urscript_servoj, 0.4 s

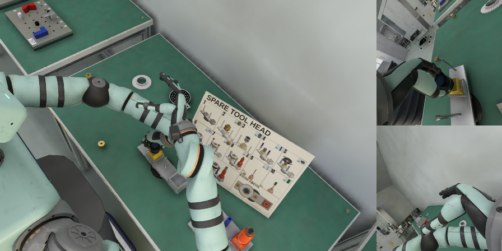R joints 43 56 -16 129 -93 36 -112, 377 -57 518, -31 95 -2, 95 31 9, 81, tips 13 -10 103, 18 89 104, 3 90 105. L joints 79 0 -81 47 141 -147 -117, 431 -2 109, 0 1 -100, 52 -86 -1, 28, tips 14 -19 105, 20 -59 105, 5 -59 105. Torso joints 326. Base. Camera 92 -428 1080, 42 36 -83, 75 -66 10
servoj([0.7501, 0.9856, -0.2855, 2.2552, -1.6262, 0.6278, -1.9511]) # right
rq_move(0) # right
set_thumb([0.013, -0.010, 0.103]) # right
set_index([0.018, 0.089, 0.104]) # right
set_middle([0.003, 0.090, 0.105]) # right
servoj([1.3792, 0.0060, -1.4142, 0.8223, 2.4605, -2.5616, -2.0388]) # left
rq_move(167) # left
set_thumb([0.014, -0.019, 0.105]) # left
set_index([0.020, -0.059, 0.105]) # left
set_middle([0.005, -0.059, 0.105]) # left
set_torso([0.326])
set_base([0.000, 0.000, 0.0000])

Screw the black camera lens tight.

servoj([1.3898, -0.0068, -1.4116, 0.7176, 2.5387, -2.5109, -1.9383]) # left
rq_move(154) # left
set_thumb([0.014, -0.016, 0.105]) # left
set_index([0.020, -0.062, 0.105]) # left
set_middle([0.005, -0.061, 0.105]) # left
set_base([0.000, 0.000, -0.0002])
